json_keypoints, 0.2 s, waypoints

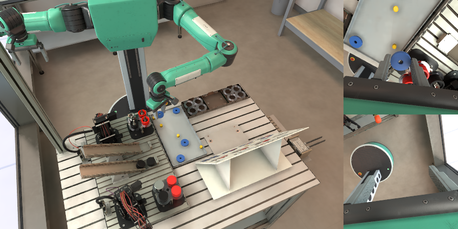R 295 -449 1168, -1 -1 -100, 0 -100 1, 110. L 551 80 947, 0 1 -100, 58 -82 0, 40. Base. Camera 1331 -14 1926, -61 12 -78, 21 98 -1
{"right": {"points": [296.0, -448.2, 1288.4, 294.6, -384.1, 1167.9, 294.6, -514.1, 1168.9]}, "left": {"points": [551.0, 79.0, 1066.5, 568.5, 55.3, 946.4, 533.8, 104.2, 946.6]}, "base": [0.0, 0.0, 0.000]}

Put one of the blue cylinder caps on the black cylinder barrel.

{"right": {"points": [296.0, -448.3, 1288.5, 294.6, -384.2, 1168.1, 294.6, -514.2, 1169.0]}, "left": {"points": [554.7, 29.2, 1086.7, 569.7, 11.3, 966.5, 539.1, 48.8, 966.9]}}
